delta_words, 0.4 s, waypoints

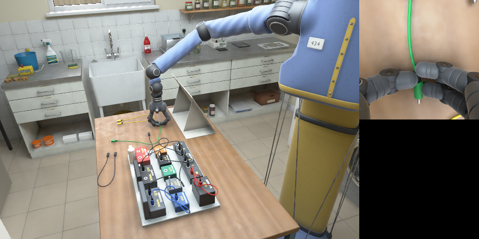R -162 870 1460, 0 100 0, -100 0 4, 0, tips 0 -14 157, 15 4 159, -15 14 159. Base. Camera 871, -2 50 87, 100 3 0

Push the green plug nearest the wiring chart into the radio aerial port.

R up 6 tipaway 0 close 1t500511494i500491495m500488495 B500500500
